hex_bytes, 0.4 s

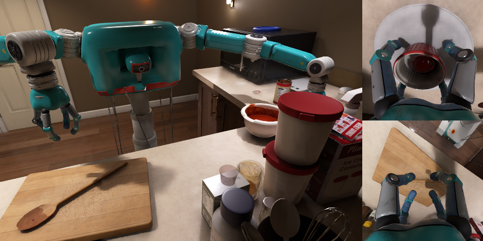R -328 288 480, 0 100 0, 100 0 8, 44, tips 0 -29 123, 29 0 123, 0 29 123, -29 0 123. L 519 432 765, 5 100 -7, -90 7 43, 107, tips 0 59 123, 60 0 124, 0 -62 124, -59 0 123. Camera 464, -1 48 87, 100 3 0

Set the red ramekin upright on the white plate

800800800800800800A6E8008008008008008008008008008008008008088027E780080080029E800800800800800800800820801800800800
